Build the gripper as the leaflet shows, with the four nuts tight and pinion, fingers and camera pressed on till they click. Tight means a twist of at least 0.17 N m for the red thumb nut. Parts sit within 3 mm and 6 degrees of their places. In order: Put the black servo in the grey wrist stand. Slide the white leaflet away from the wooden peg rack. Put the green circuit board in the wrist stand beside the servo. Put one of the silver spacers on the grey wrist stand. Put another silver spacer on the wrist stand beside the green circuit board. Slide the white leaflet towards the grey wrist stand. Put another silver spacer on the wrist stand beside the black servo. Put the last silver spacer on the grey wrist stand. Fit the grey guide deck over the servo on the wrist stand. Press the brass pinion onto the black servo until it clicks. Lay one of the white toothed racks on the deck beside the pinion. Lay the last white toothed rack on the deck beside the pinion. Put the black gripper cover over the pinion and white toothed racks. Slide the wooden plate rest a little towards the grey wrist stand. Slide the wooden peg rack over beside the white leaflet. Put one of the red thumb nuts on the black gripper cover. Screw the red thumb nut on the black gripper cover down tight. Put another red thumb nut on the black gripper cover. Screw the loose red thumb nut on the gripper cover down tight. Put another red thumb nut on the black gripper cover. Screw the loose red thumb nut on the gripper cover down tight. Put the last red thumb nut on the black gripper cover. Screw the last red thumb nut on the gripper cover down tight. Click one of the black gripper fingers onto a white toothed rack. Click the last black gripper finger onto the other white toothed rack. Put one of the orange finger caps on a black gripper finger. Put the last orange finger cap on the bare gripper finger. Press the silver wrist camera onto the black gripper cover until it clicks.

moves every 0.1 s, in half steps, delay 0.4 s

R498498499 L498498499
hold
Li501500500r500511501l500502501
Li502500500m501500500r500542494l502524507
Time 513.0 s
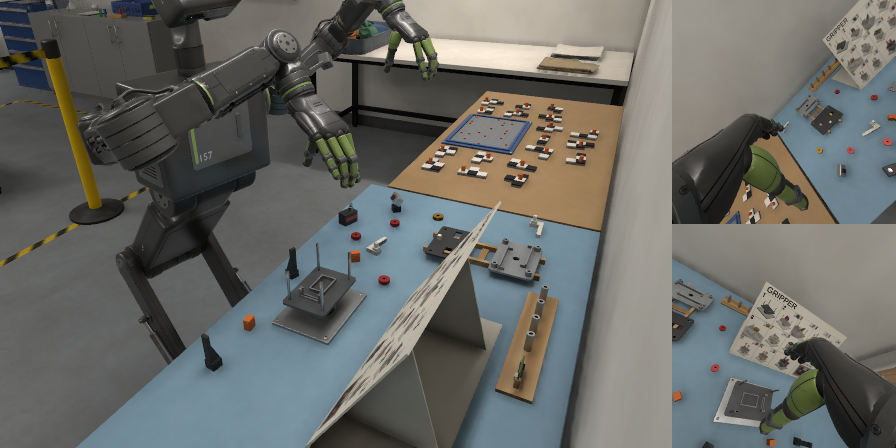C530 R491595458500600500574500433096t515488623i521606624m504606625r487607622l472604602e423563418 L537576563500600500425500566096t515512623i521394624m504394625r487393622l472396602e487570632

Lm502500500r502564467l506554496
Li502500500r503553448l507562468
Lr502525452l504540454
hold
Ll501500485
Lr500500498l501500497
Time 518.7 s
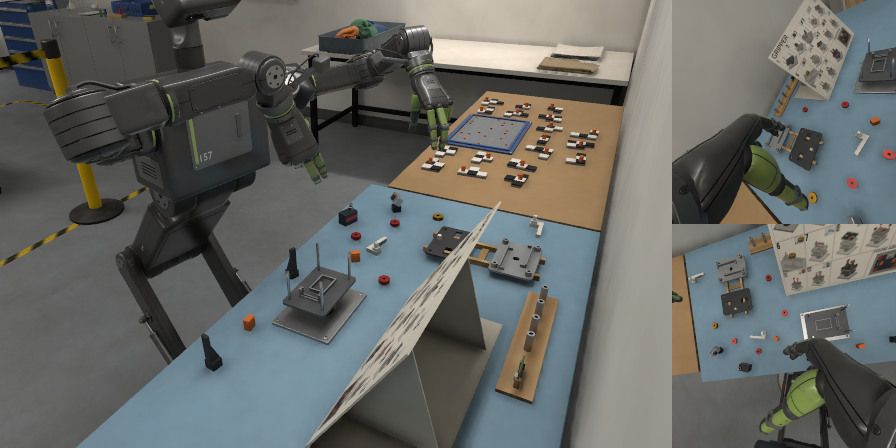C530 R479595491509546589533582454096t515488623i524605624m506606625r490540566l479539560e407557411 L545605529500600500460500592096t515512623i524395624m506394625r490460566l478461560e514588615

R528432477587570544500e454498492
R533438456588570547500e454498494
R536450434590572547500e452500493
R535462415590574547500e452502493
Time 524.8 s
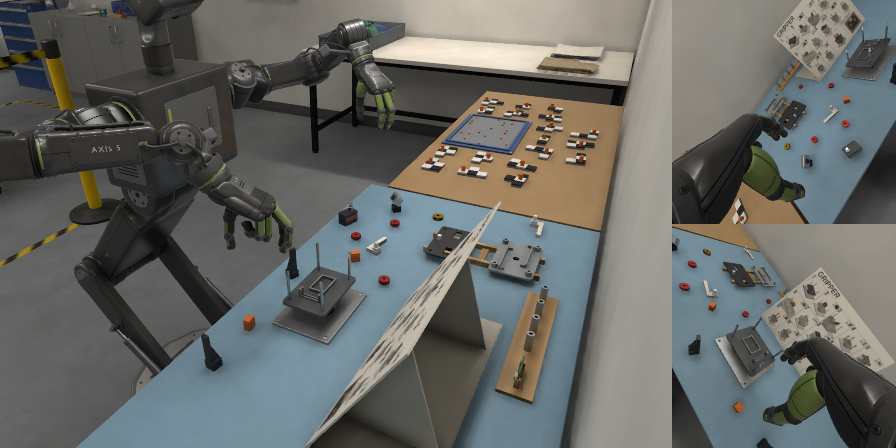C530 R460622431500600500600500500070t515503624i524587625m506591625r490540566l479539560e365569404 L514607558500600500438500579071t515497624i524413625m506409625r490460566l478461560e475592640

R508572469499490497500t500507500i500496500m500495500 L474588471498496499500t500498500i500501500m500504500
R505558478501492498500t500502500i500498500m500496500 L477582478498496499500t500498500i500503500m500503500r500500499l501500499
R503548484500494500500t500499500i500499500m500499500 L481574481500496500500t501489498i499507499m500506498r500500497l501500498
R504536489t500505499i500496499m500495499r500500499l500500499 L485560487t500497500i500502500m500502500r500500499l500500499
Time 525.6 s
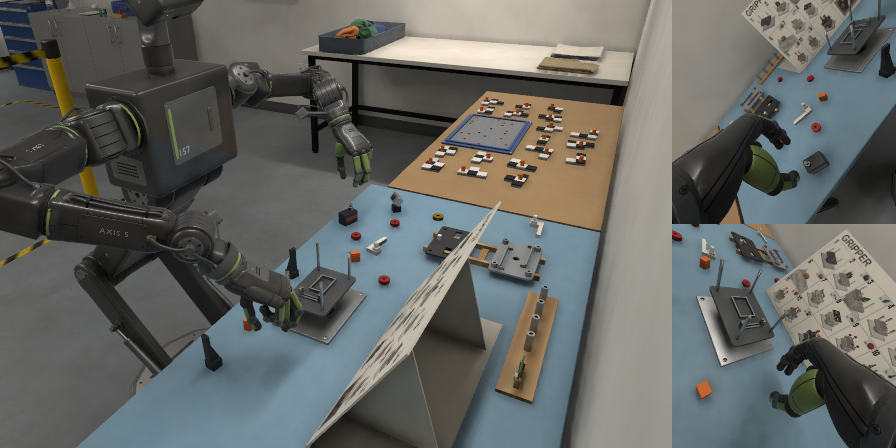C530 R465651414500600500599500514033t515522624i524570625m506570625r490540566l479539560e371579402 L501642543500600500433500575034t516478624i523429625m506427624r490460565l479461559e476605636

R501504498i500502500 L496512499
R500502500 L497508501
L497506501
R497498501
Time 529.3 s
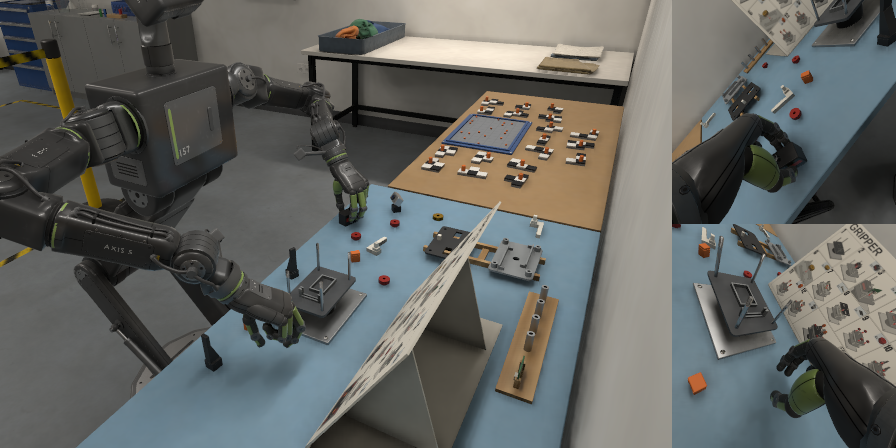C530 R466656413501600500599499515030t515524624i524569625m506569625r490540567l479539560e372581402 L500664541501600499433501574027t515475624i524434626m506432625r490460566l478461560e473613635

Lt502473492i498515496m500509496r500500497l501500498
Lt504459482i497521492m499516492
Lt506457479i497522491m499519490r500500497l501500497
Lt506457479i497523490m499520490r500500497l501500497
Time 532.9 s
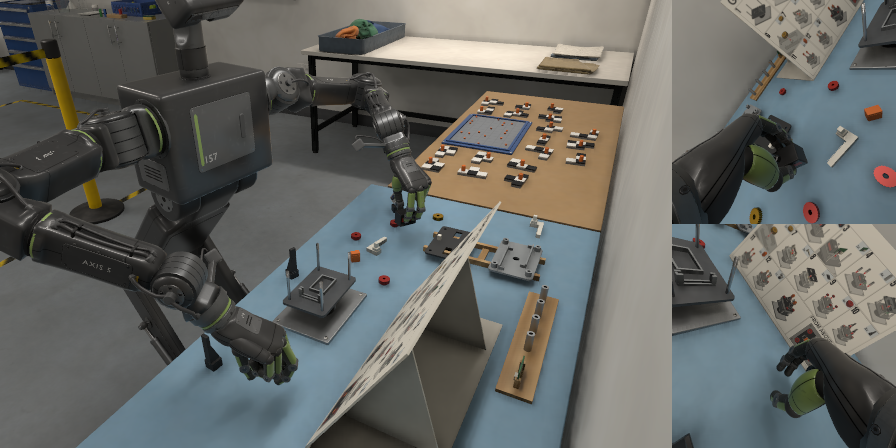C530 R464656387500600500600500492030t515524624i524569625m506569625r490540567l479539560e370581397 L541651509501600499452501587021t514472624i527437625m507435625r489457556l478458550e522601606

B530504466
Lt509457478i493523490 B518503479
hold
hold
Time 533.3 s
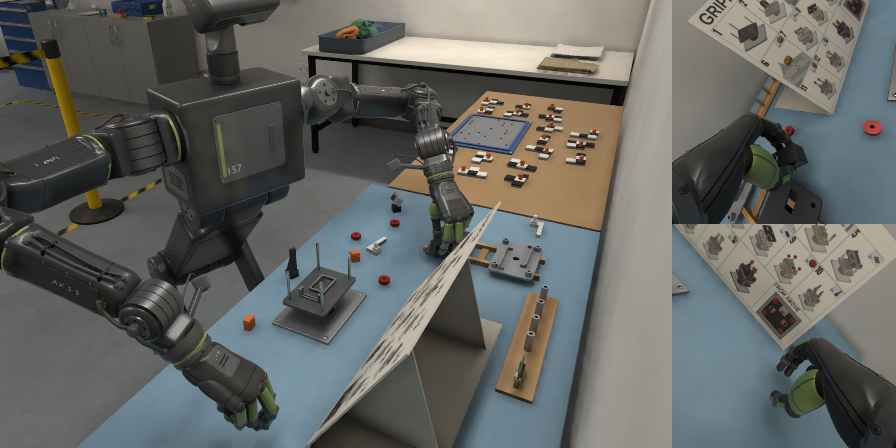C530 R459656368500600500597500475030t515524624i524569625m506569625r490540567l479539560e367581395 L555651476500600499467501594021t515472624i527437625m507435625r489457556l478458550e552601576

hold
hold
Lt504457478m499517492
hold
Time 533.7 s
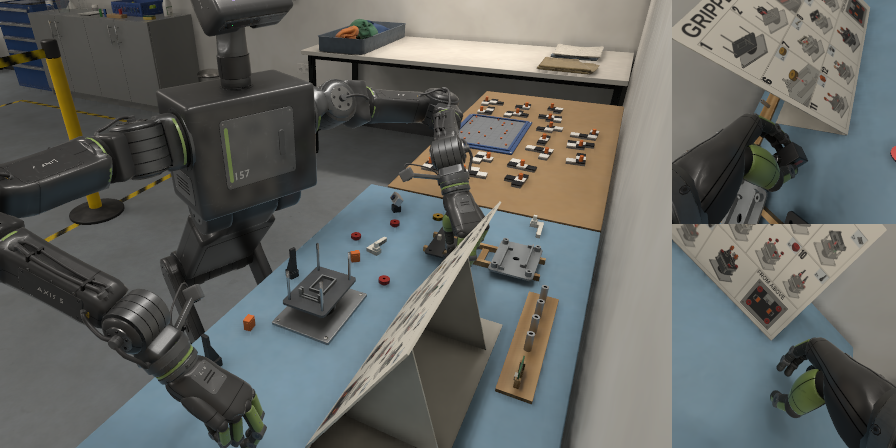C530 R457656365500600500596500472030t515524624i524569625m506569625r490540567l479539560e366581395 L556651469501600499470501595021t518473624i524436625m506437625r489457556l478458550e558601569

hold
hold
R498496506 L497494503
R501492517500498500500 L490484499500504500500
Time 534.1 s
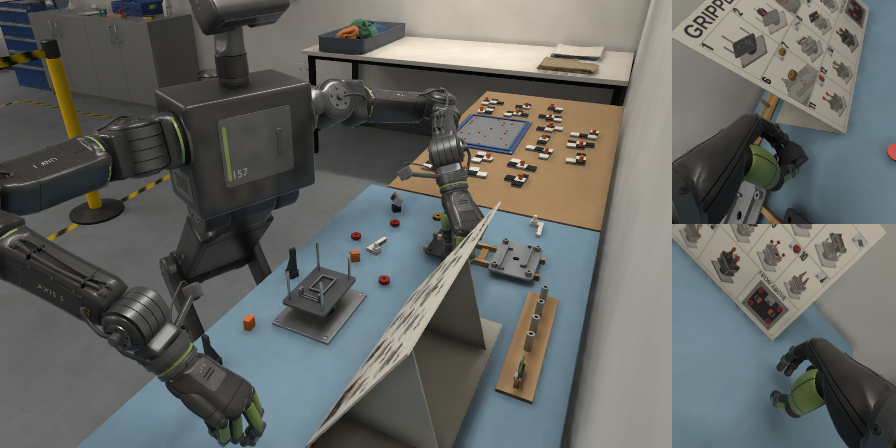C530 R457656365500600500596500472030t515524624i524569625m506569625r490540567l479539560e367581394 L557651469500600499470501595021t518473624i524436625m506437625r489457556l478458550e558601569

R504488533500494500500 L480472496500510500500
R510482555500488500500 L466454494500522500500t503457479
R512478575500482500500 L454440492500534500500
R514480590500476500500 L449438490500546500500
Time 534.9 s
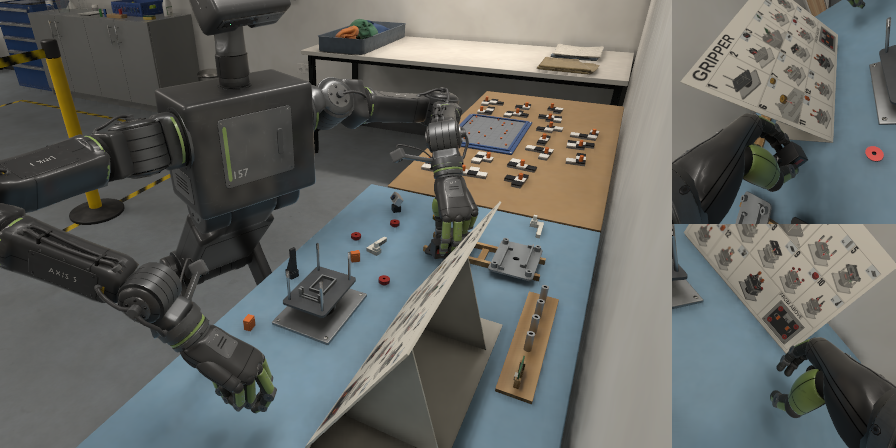C530 R460652382500600499599500485030t515524624i524569625m506569625r490540567l479539560e365580395 L547639467501600499495501600021t517473624i524436625m506437625r489457556l478458550e559602565

R512512569503480499500 L441458488500558500500t503457479
R508512553502486501500 L435460486500558500500
R504512541500492500500 L430464484500558500500
R502508528501496498500 L423470484500558500500
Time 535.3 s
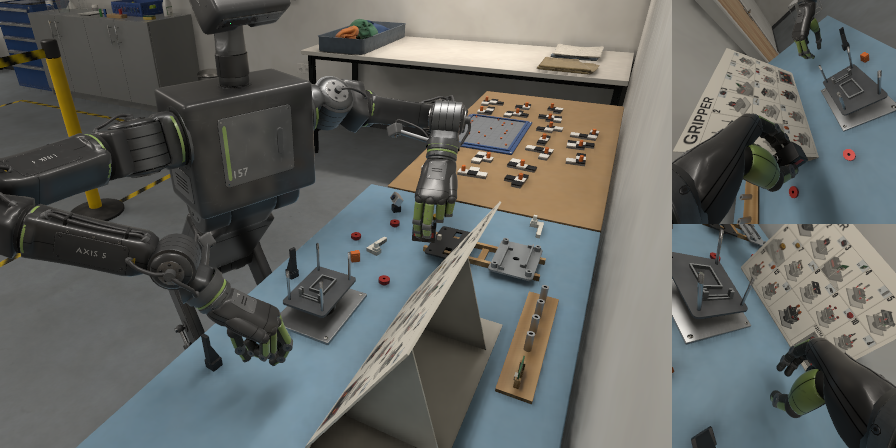C530 R463652402500600499600500505030t515524624i524569625m506569625r490540567l479539560e368579394 L535628464501600499539501592021t517473624i524436625m506437625r489457556l478458550e562606553

R502506520 L419476483502558501500
R500504513500498500500 L419486483502558501500
R500502508 L421494484500558500500
L425504485500558500500
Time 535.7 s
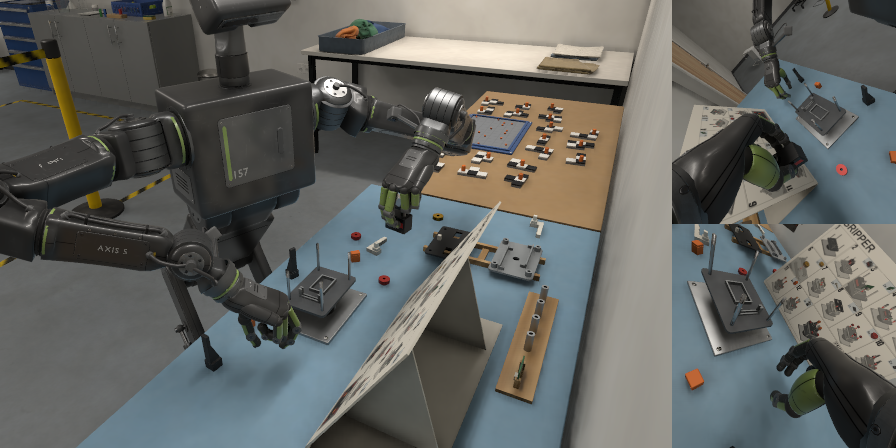C530 R465655411500600500599500512030t515524624i524569625m506569625r490540567l479539560e372580392 L520621460500600499575500566021t516472624i524436625m506436625r489457556l478458550e564610534

L431512487500556500500
L437522488499556502500
L443532488497556501500t503457479
L451546491498556499500
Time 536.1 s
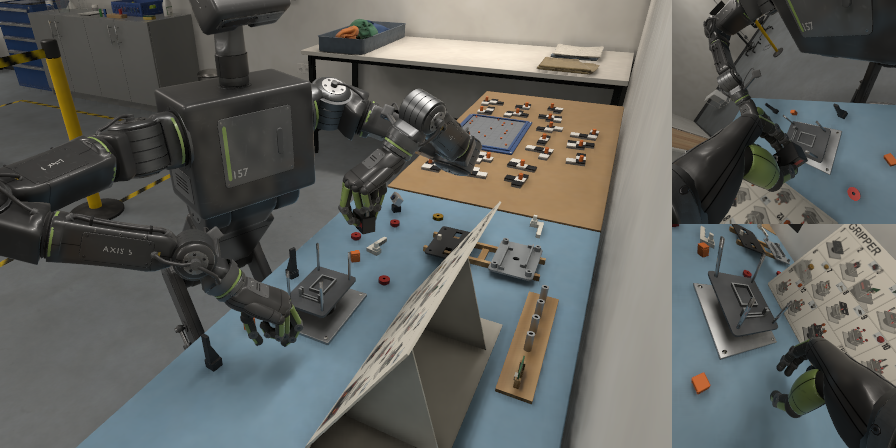C530 R465656413500600500599500513030t515524624i524569625m506569625r490540567l479539560e373581392 L503620456500600500596500527021t516472624i524436625m506436625r489457556l478458550e561612511

L461554492500554500500e470514457
L474558496500544500500e483504474
L484556499498534499500e486510485
L491548501497524501500e485518493
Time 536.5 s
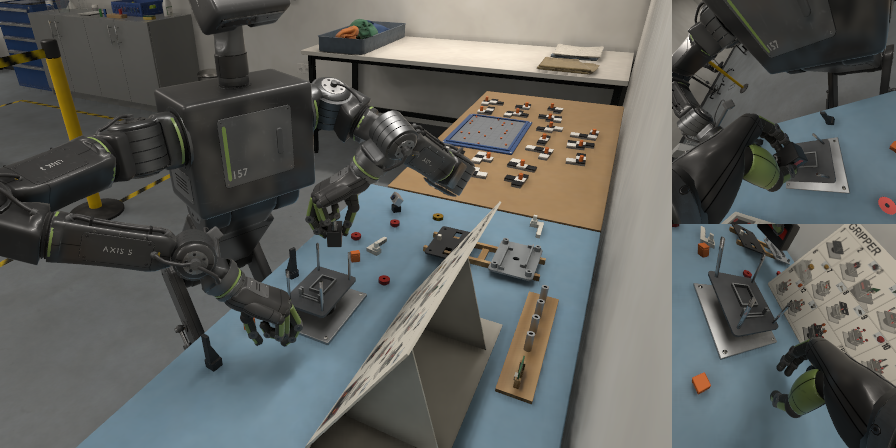C530 R465656413500600500599500513030t515524624i524569625m506569625r490540567l479539560e373581392 L491628452500600499599500484021t515472624i524436625m506436625r489457556l478458550e552616496

L495538503499514502500
L499528502500508500500
L499518502
L499512502
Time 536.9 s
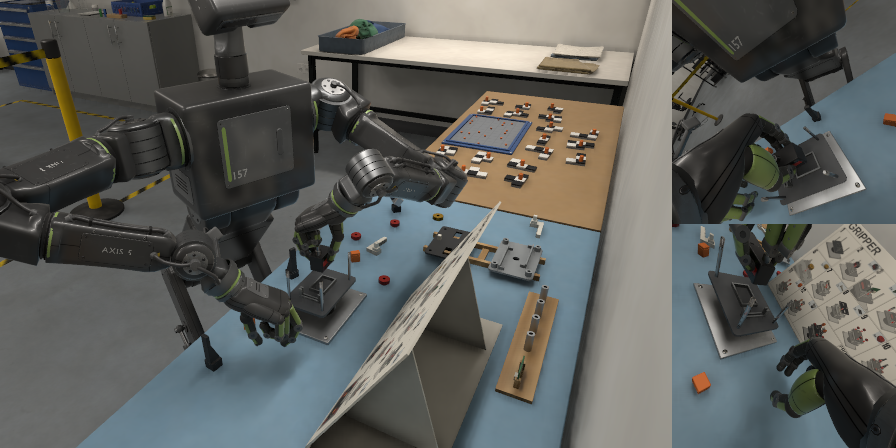C530 R465656413500600500599500513030t515524624i524569625m506569625r490540567l479539560e372581392 L486640451500600499590500457021t514472624i524436625m506435625r489457556l478458550e549619491

L501506503
hold
hold
hold
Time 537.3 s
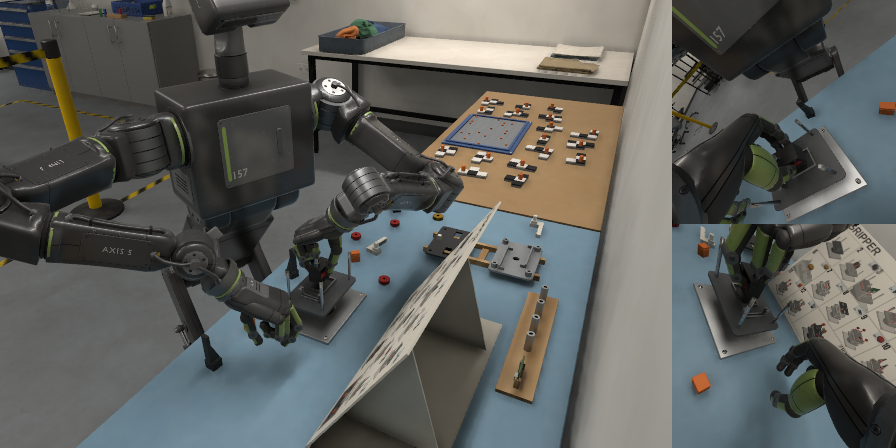C530 R465656413500600500599500513030t515524624i524569625m506569625r490540567l479539560e373581392 L486645451500600500589500454021t514472624i524436625m506435625r489457556l478458550e547621492

hold
hold
R501498504
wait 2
R501496503
Lt507458479m499520490
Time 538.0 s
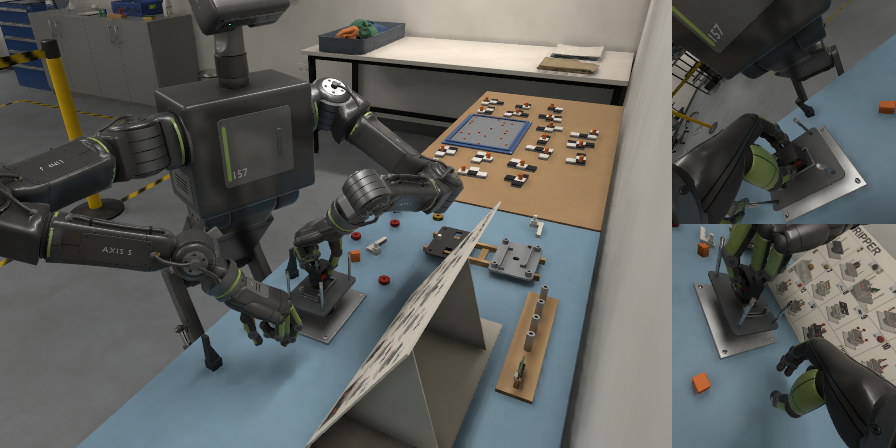C530 R465656413500600500599500513030t515524624i524569625m506569625r490540567l479539560e373581392 L486646451500600499589500454021t514472624i524436625m506435625r489457556l478458550e548622492

R501498503
hold
hold
hold
L501502504
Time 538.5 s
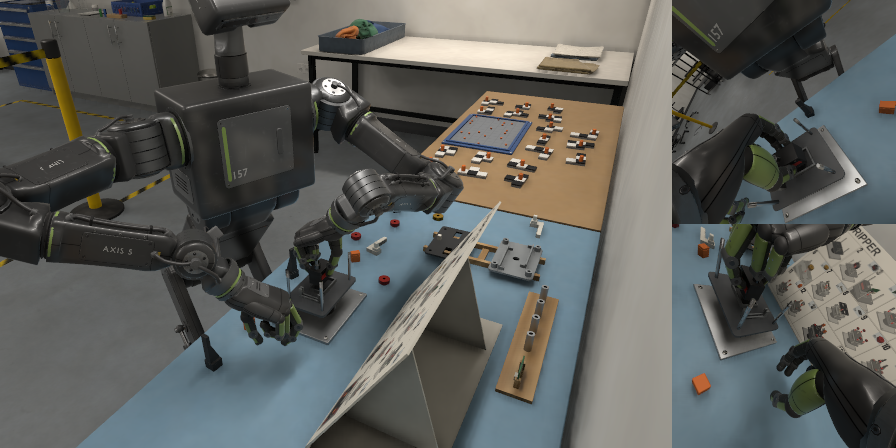C530 R465656413500600500599500513030t515524624i524569625m506569625r490540567l479539560e373581392 L486646451500600499589500454021t514472624i524436625m505435625r489457556l478458550e548622492

L503508505503500499500
L503510503503498499500
L503508503503498499500
hold
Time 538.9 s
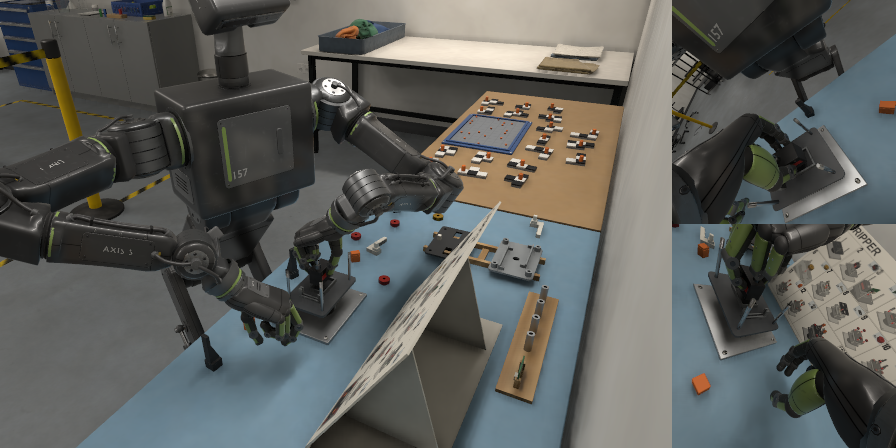C530 R465656413500600500599500513030t515524624i524569625m506569625r490540567l479539560e373581392 L486646451500600499589500454021t515472624i524436625m505436625r489457556l478458550e548622492

L501500503
hold
hold
hold
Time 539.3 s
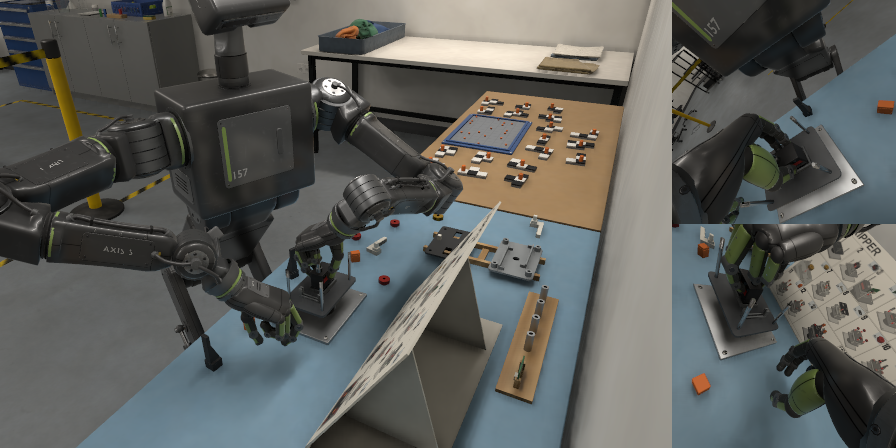C530 R465656413500600500599500513030t515524624i524569625m506569625r490540567l479539560e373581392 L487648452501600502589500455021t515472624i524436625m505436625r489457556l478458550e547622493

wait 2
L499496502498502499500
L499496502498504499500
L501500504498504499500
L501502504
L501504503
L501504503
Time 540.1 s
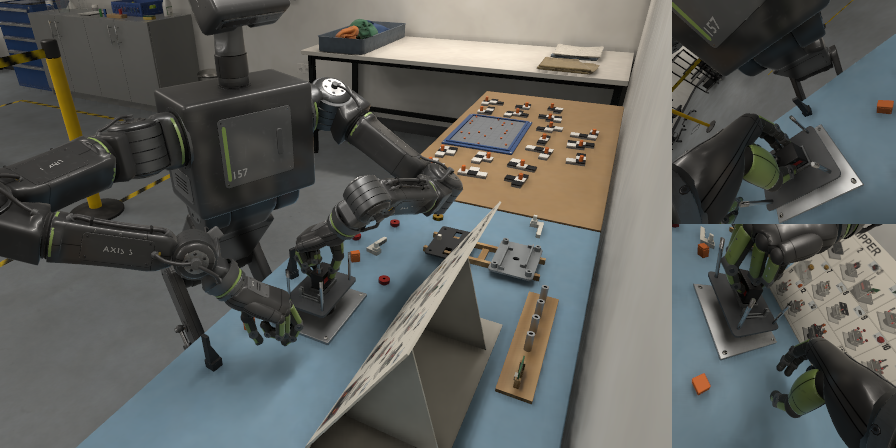C530 R465656413500600500599500513030t515524624i524569625m506569625r490540567l479539560e373581392 L487648451501600501589499454021t515472624i524436625m505436625r489457556l478458550e547622492

hold
L499500502
hold
hold
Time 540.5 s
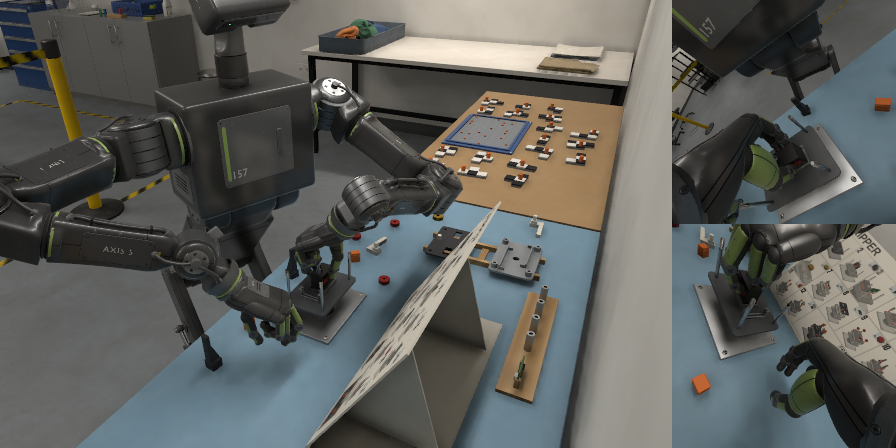C530 R465656413500600500599500513030t515524624i524569625m506569625r490540567l479539560e373581392 L487649452501600500588499453021t515472624i524436625m505436625r489457556l478458550e547623493

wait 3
L501502503
L501506503
L501506504
hold
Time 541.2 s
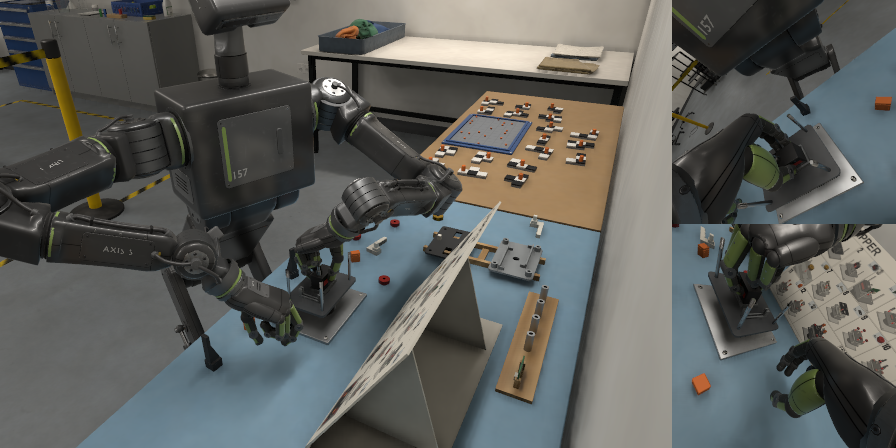C530 R465656413500600500599500513030t515524624i524569625m506569625r490540567l479539560e373581392 L487649451501600500588499453021t515472624i524436625m505436625r489457556l478458550e547623493

hold
hold
Lt505458479i496525490m501519491
hold
hold
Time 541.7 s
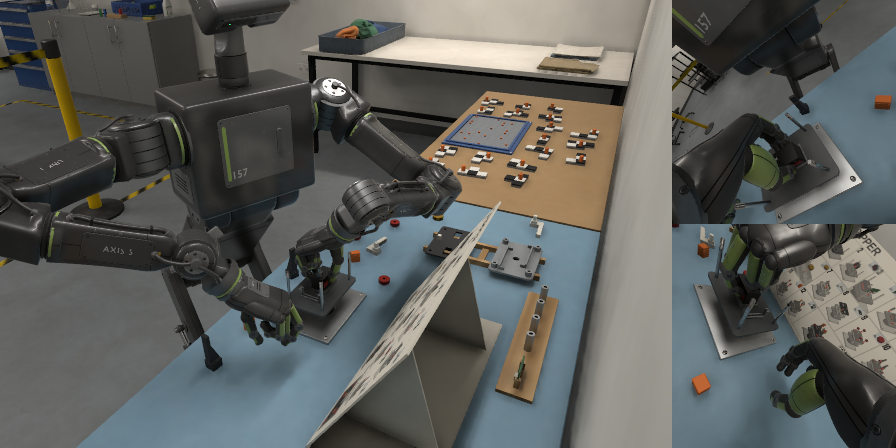C530 R465656413500600500599500513030t515524624i524569625m506569625r490540567l479539560e373581392 L487650452501600500588499453021t515472624i524436625m505436625r489457556l478458550e547623493

L499500502t502477493i501513496m499510496
Lt501500500i502501500m499500500
Lt500502500i501498500m499498500
Lt500503500i501495500m499496500
Lt500507499i501491500m499491500r500501502l500501501
Li502492499m500491500r500500504l501502505
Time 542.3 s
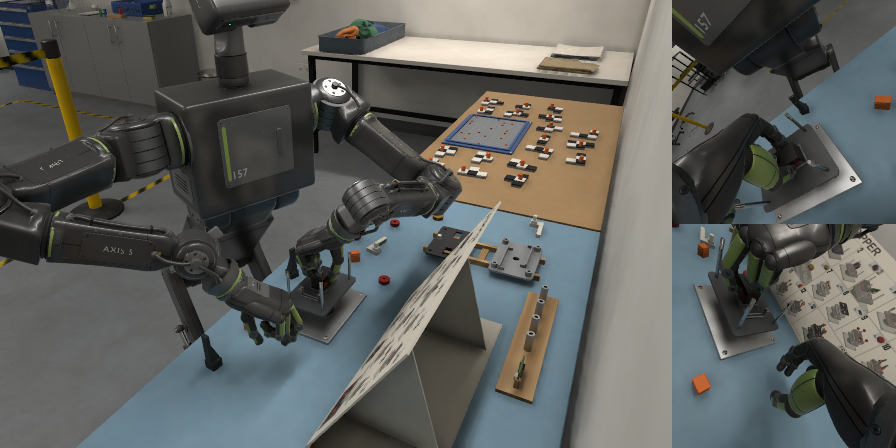C530 R465656413500600500599500513030t515524624i524569625m506569625r490540567l479539560e373581392 L487650452501600500588499453022t515473624i521436626m507436625r489457556l478458550e547623493

Lt500503500i501496500m501496500r500501504l501501504
Li501500500r501503504l501502504
R499490502 L501490503t500498500r501502504l500501504
R499478502 L501476503r500501504l500501504
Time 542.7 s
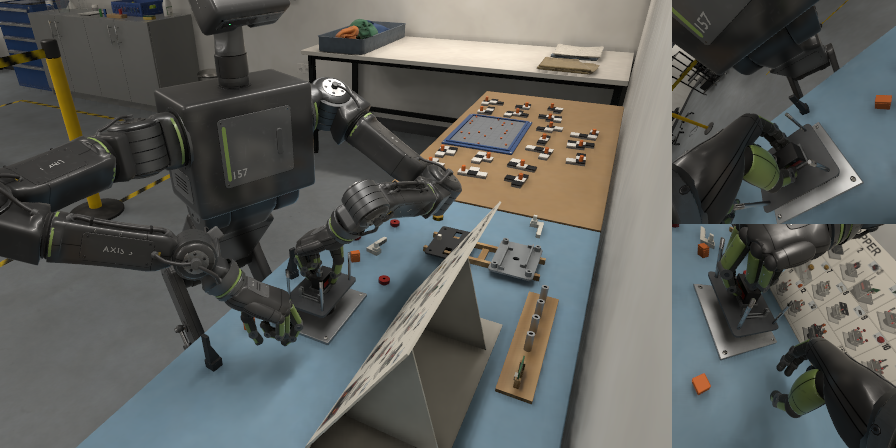C530 R465656413500600500599500513030t515524624i524569625m506569625r490540567l479539560e373581392 L487651452501600500588499453034t515478624i522429626m505429625r490458557l478459551e547623493

R501472503e497482503 L499462502t500499500r500499503l500500504e507476490
R501470504 L499452504r500500502l501500502e515458486
R501472504 L494444511r500500502e516454488
R499478502 L486440523e508464488
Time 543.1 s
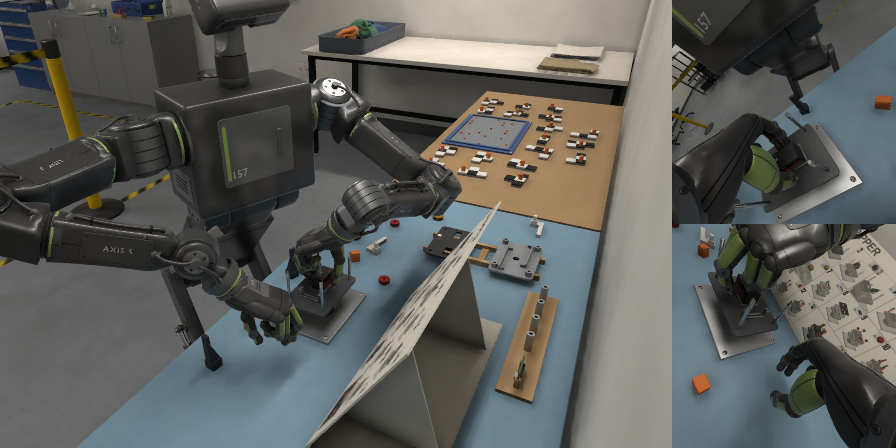C530 R465655413500600500599500513030t515524624i524569625m506569625r490540567l479539560e372580392 L487649452501600500588499453037t515480624i523427625m506427625r490460563l478461557e547622493

R499486502 L477444533e505476491
R501496504 L473458538
L474474536
L477488533
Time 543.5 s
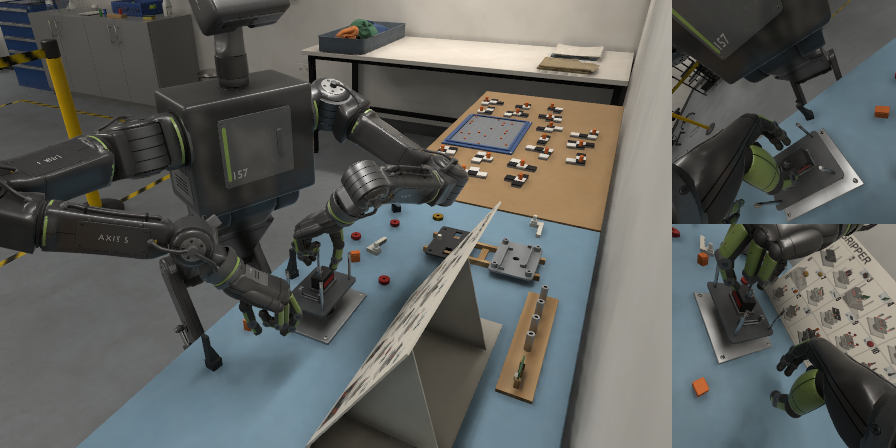C530 R465649413501600500599499513030t515524624i524569625m506569625r490540567l479539560e371577393 L486638453501600500588499453036t515479624i523428625m506427625r490460566l479461559e550614490

L481496526
L488500519
L494502513
L495502509
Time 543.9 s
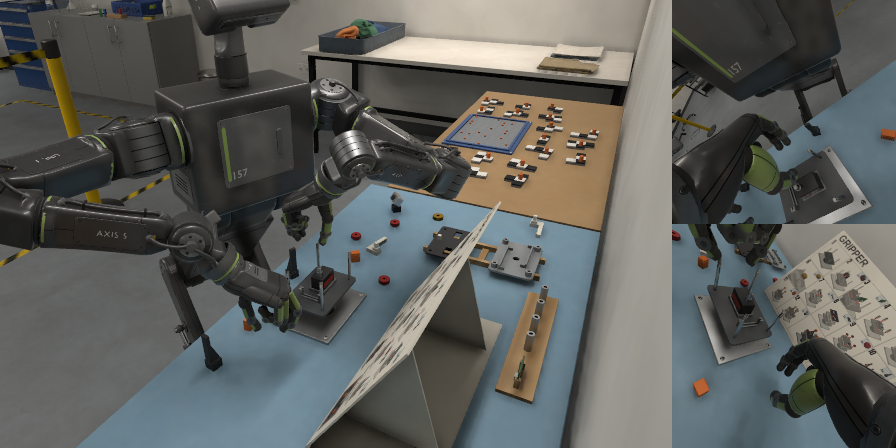C530 R465648414500600500599500513030t515524624i524569625m506569625r490540567l479539560e371577393 L480631460502600500588499453036t515479624i523428625m506427625r490460566l479461559e550612489

hold
hold
hold
B501500504
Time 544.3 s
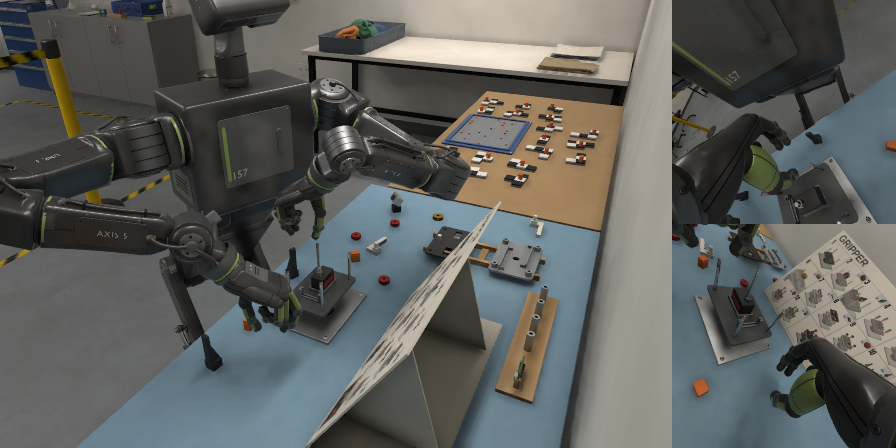C530 R465648414500600500599500513030t515524624i524569625m506569625r490540567l479539560e371577393 L477631463501600500588499453036t515479624i523428625m506427625r490460566l479461559e550613489

B503501515
B505501530
B507502544
B509503556
B511503564
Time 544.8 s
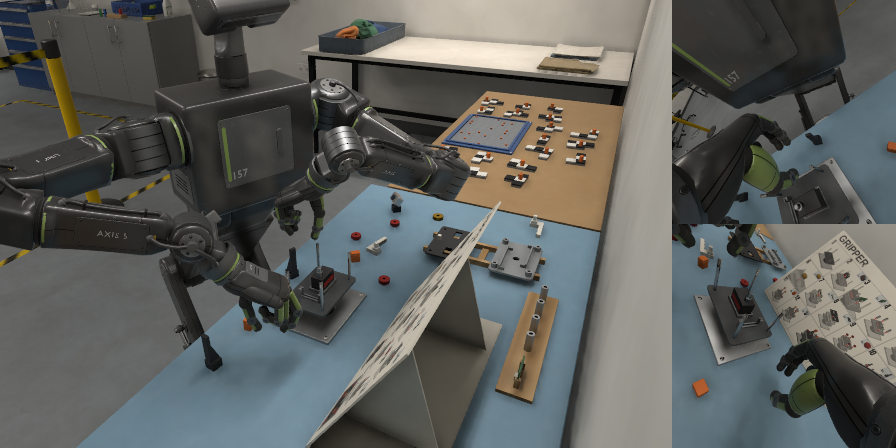C530 R466648414501600500599499514030t515524624i524569625m506569625r490540567l479539560e374577391 L478631464501600500589499454036t515479624i523428625m506427625r490460566l479461559e551613491

B512503569
B512504568
B511504564
B509503556
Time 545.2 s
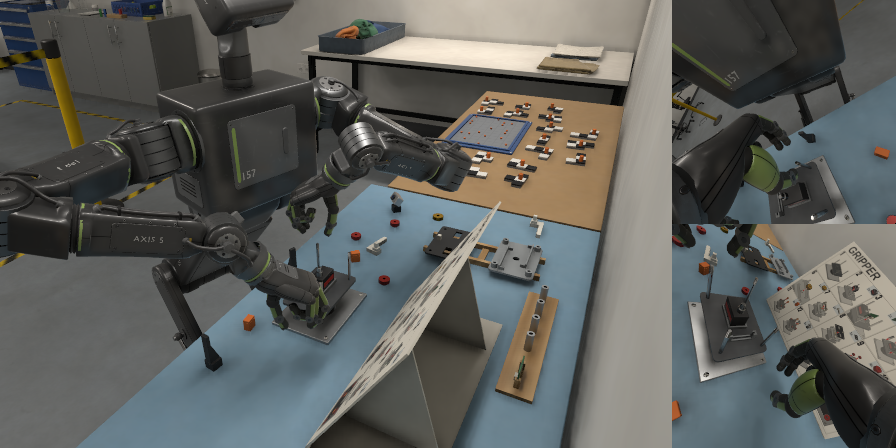C530 R482648417501600500596499528030t515524624i524569625m506569625r490540567l479539560e397577380 L487631468501600501594499467036t515479624i523428625m506427625r490460566l479461559e555613507

B507502545
B505501531
B503501515
hold
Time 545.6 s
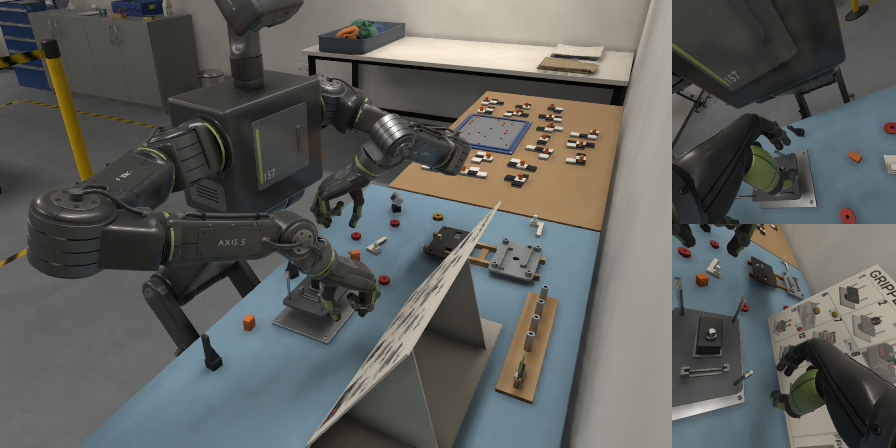C530 R504648424500600500588500547030t515524624i524569625m506569625r490540567l479539560e426577371 L498631475501600501599499487036t515479624i523428625m506427625r490460566l479461559e557613527

hold
R499498502
hold
hold
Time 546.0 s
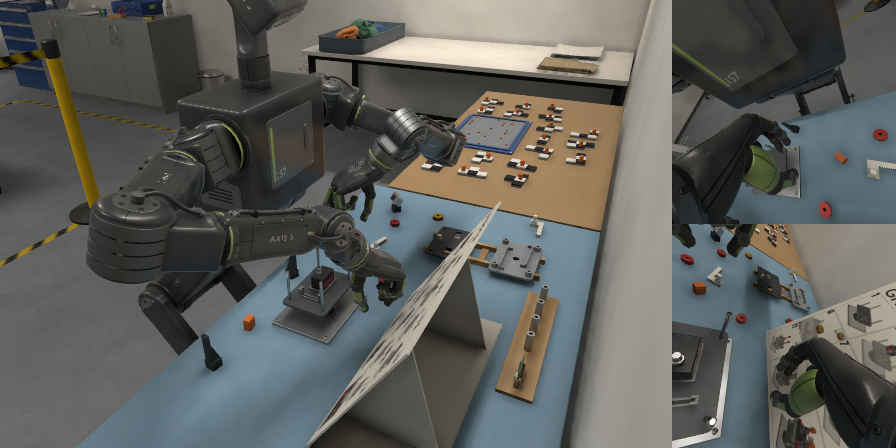C530 R512648429500600500584500554030t515524624i524569625m506569625r490540567l479539560e436577370 L502631479501600501600499495036t515479624i523428625m506427625r490460566l479461559e557613533

R505482497499502502500
R511462493497506503500
R517440486496516507500
R523424480494526511500
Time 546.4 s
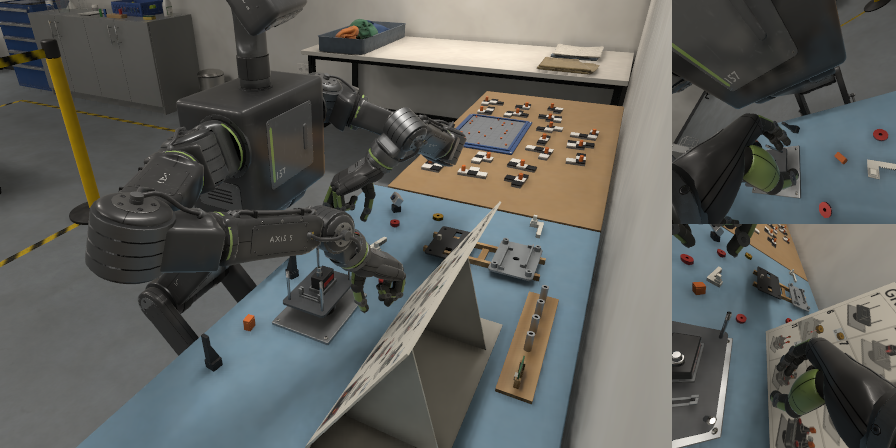C530 R512648428501600500585500553030t515524624i524569625m506569625r490540567l479539560e435577370 L502631479501600501600499494036t515479624i523428625m506427625r490460566l479461559e557613532

R526416477493534515500
R529416474492540518500e534438519
R532414470493542521500
R535412469495542522500
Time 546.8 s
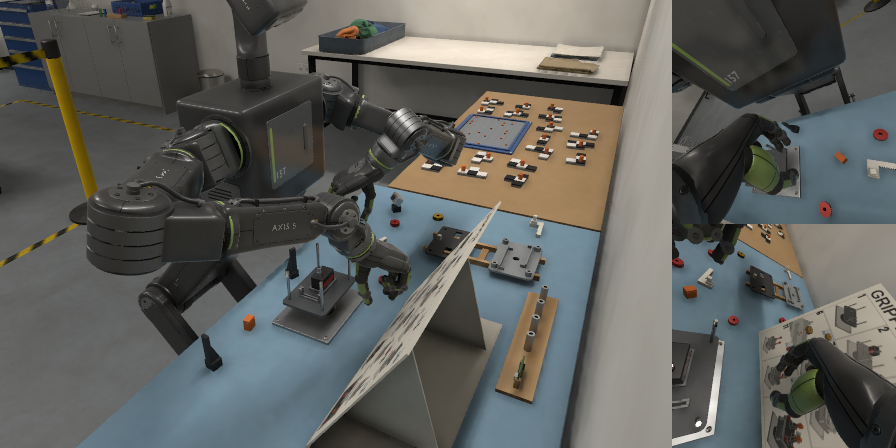C530 R515639425497600498589504546030t515524624i524569625m506569625r490540567l479539560e437571371 L502631479501600501600499494036t515479624i523428625m506427625r490460566l479461559e557613532

R538408466496540520500
R542406461498540520500e542444532
R542412459500542521500
R544422455502542520500
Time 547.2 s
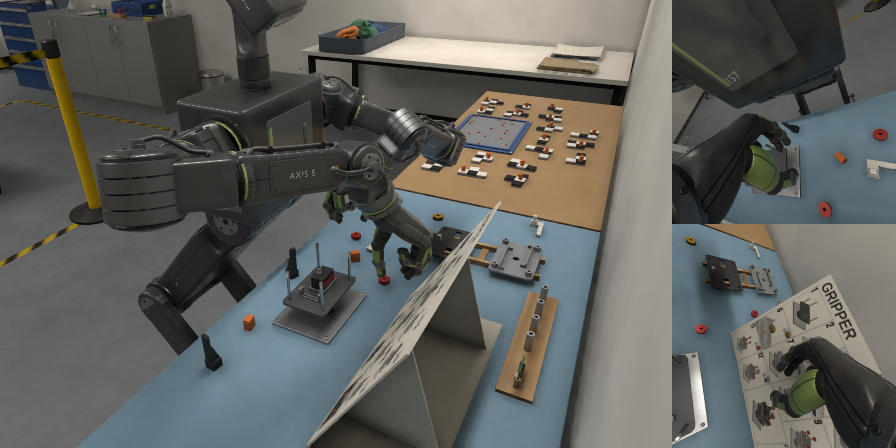C530 R521620419482598497597519517030t515524624i524569625m506569625r490540567l479539560e444559375 L502631479501600501600499494036t515479624i523428625m506427625r490460566l479461559e557613532

R547436452503540518500
R550450449503538518500
R550470449503534516500
R547490452505526512500e560502529
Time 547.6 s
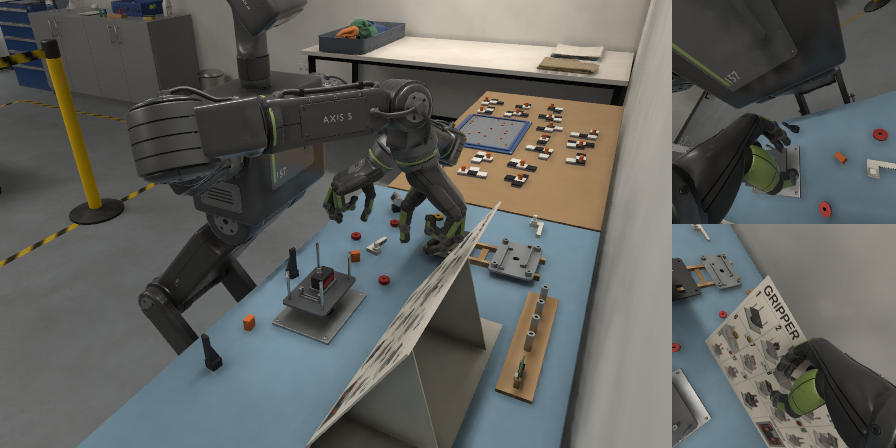C530 R530601410467594506593534486030t515524624i524569625m506569625r490540567l479539560e454549383 L502631479501600501600499494036t515479624i523428625m506427625r490460566l479461559e557613532

R536506459502518507500
R526514470501512504500
R514514481
R509510490500502500500
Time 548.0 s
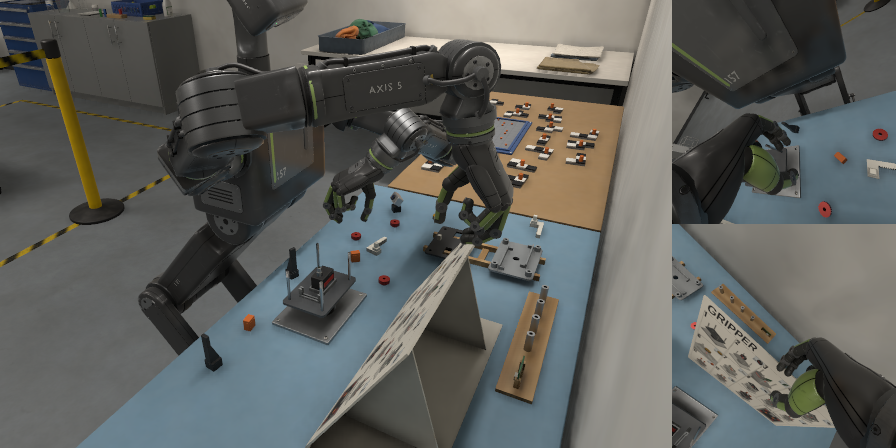C530 R540592399458589520581546464030t515524624i524569625m506569625r490540567l479539560e467547390 L502631479501600501600499494036t515479624i523428625m506427625r490460566l479461559e557613532

R506506494
hold
R500500500
hold
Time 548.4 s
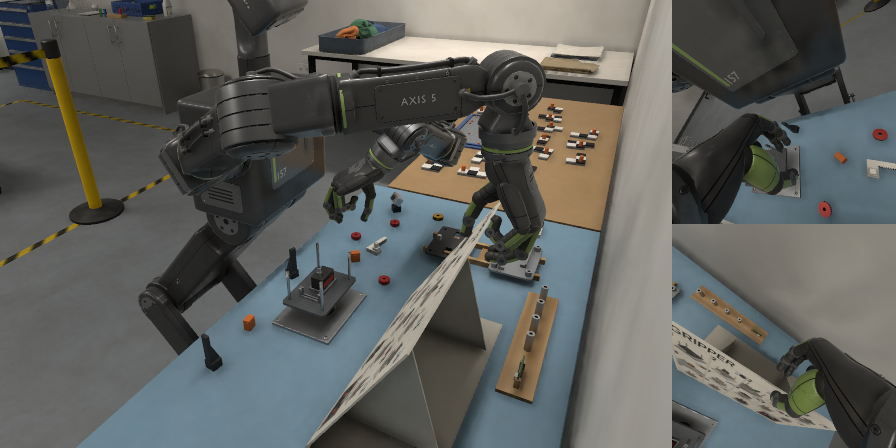C530 R546595393457587524577550459030t515524624i524569625m506569625r490540567l479539560e472550391 L502631479501600501600499494036t515479624i523428625m506427625r490460566l479461559e557613532

hold
hold
hold
hold
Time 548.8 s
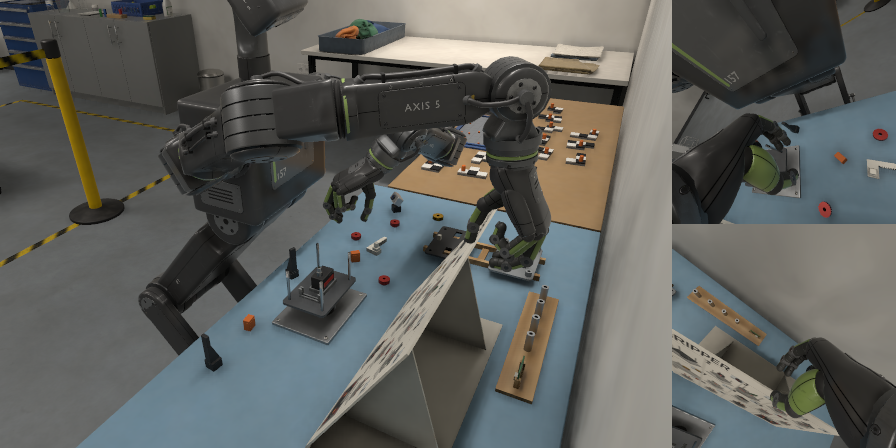C530 R547596392457587524577549459030t515524624i524569625m506569625r490540567l479539560e473550391 L502631479501600501600499494036t515479624i523428625m506427625r490460566l479461559e557613532

hold
R494504506
R488514511
R484520512
R484522512
R483524514
R483524514
R484520512
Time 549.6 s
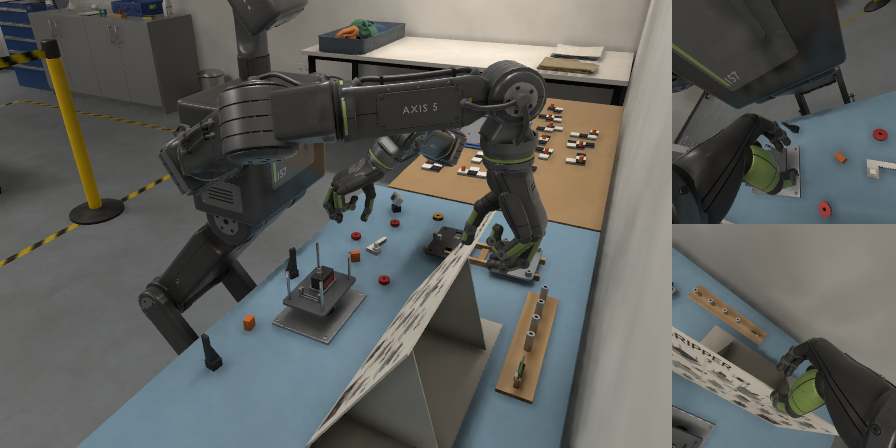C530 R545598393457587524577549459030t515524624i524569625m506569625r490540567l479539560e470551389 L502631479501600501600499494036t515479624i523428625m506427625r490460566l479461559e557613532

R487514508
R492508506
hold
R499498504
